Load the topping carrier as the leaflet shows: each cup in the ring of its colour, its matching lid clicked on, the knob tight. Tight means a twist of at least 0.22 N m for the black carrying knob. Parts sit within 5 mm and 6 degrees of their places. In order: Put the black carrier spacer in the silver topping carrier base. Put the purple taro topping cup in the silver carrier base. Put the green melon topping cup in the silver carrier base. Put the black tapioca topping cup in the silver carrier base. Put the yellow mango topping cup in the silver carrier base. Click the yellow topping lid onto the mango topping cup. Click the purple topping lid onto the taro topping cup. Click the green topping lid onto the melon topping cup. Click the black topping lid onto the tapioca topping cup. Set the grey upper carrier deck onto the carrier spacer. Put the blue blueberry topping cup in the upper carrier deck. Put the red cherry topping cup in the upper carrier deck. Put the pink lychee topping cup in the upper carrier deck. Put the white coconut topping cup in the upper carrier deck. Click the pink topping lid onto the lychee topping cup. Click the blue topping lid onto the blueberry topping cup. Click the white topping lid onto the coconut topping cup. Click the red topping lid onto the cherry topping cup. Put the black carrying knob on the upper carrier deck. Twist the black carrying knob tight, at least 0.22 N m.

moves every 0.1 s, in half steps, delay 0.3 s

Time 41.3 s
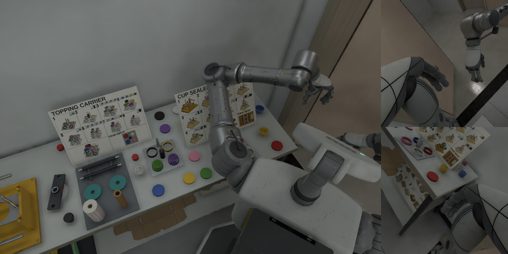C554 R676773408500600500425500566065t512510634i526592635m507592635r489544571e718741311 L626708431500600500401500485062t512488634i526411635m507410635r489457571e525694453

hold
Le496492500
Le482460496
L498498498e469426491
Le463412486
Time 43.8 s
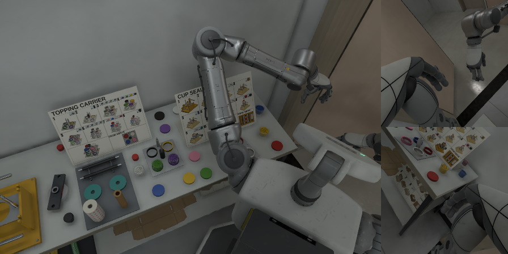C554 R676773408500600500425500566065t512510634i526592635m507592635r489544571e718741311 L625709434500600500401500484065t512489634i525409635m507409635r489457571e512642435

L435512597502494500500
L437512598502492500500
L437512598500492500500
L435514595500494500500
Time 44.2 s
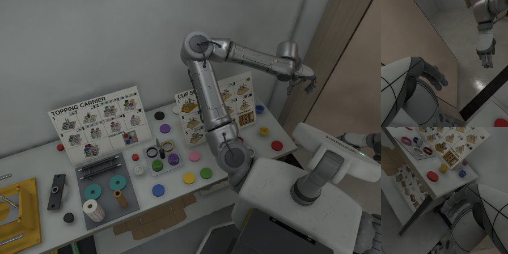C554 R676773408500600499425500566065t512510634i526592635m507592635r489544571e718741311 L614712451500600500402500480066t512490634i525408635m507408635r489457571e502647434

L433516593502494502500e482520502
L433516593502492502500e488518503
L434518591502492500500e491520505
L434520589502492500500
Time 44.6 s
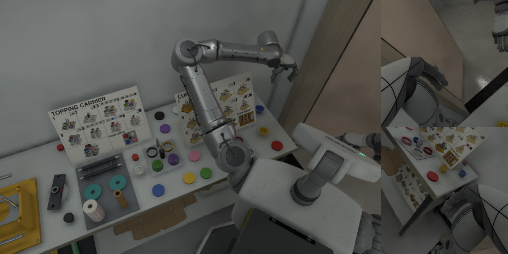C554 R676773408500600500425500566065t512510634i526592635m507592635r489544571e718741311 L600715472501600499403500476066t512490634i525408635m507408635r489457571e494654434

L432524587502494500500
L432528585502494500500
L437534576502494502500
L443538564502494502500e510522515
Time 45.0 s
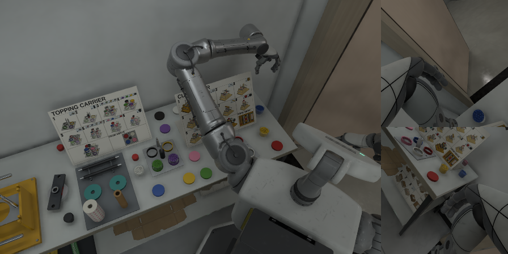C554 R676773408500600499425500566065t512510634i526592635m507592635r489544571e718741311 L586720492501600500404500471066t512490634i525408635m507408635r489457571e491658435

L448540555502494500500e509522513
L448542549502494500500e507526513
L445552540502494500500e503530512
L442562534500494500500
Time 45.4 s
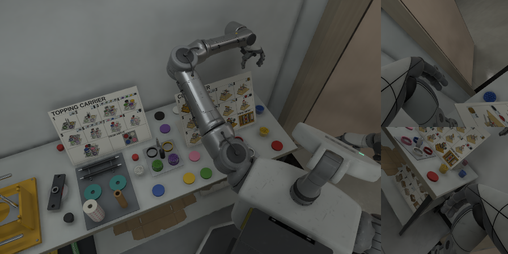C554 R675773408500600499425500566065t512510634i526592635m507592635r489544571e718741311 L573727508500600500406500467066t512490634i525408635m507408635r489457571e491664437

L435574523500494500500
L430584516502494500500
L431588508502494500500
L433590505e490540503
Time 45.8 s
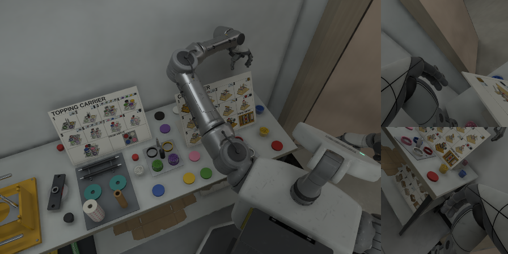C554 R675773408500600499425500566065t512510634i526592635m507592635r489544571e718741311 L561738518501600500407500463066t512490634i525408635m507408635r489457571e490670439

L441586502e495540506
L452578501e499542508
L460572500500498502500e501540506
L470568497e505536507
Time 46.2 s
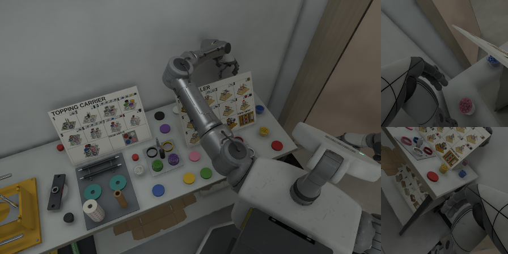C554 R675773408500600499425500566065t512510634i526592635m507592635r489544571e718741311 L547757521501600500408501460066t512490634i525408635m507408635r489457571e486678439

L483560492502496500500e505528507
L491548491502496500500
L497532492
L499518492500498500500
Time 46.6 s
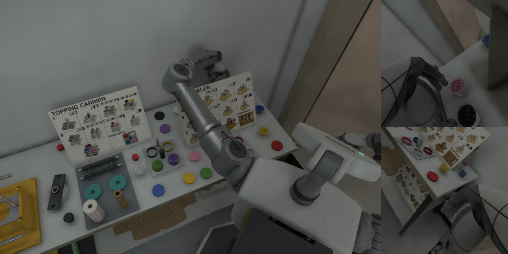C554 R675773408500600499425500566065t512510634i526592635m507592635r489544571e718741311 L538774521500600500409500459066t512490634i525408635m507408635r489457571e485686440

L501506494
hold
hold
hold
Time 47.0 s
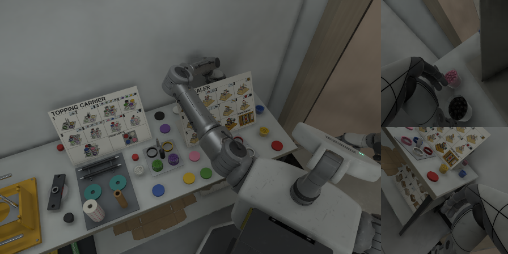C554 R675773408500600499425500566065t512510634i526592635m507592635r489544571e718741311 L536782520500600500410500457066t512490634i525408635m507408635r489457571e485689440

hold
hold
L502496496
hold
L502496498
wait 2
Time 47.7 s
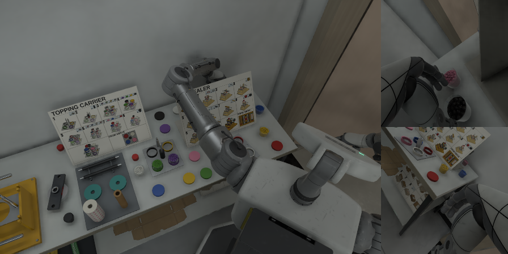C554 R675773408500600499425500566065t512510634i526592635m507592635r489544571e718741311 L537782520500600500410500457066t512490634i525408635m507408635r489457571e485690440

L498508496
L496522496t500498500i500502500m500502500
L496536498t501494500i500505500m500505500
L498538498
L500532496t501495500i500505500m500505500
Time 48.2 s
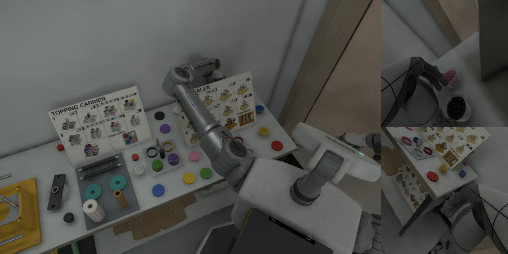C554 R675773408500600499425500566065t512510634i526592635m507592635r489544571e718741311 L537784520500600500410500457066t512490634i525408635m507408635r489457571e485690440

L500518498t501496500i500505500m500505500
L500508496t501496500i500505500m500505500
Li500505500m500505500
Lt501496500i500505500m500505500
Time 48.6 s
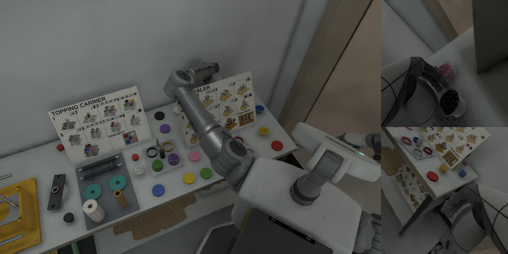C554 R675773408500600499425500566065t512510634i526592635m507592635r489544571e718741311 L536791520500600500410500457054t513484634i525414635m507414635r489457571e486695441

L502496498i500505500m500505500
Lt499500500i500501500m500501500
Lt500495499i500501499m500501499
Lt501490499i500503499m500503499r500500497
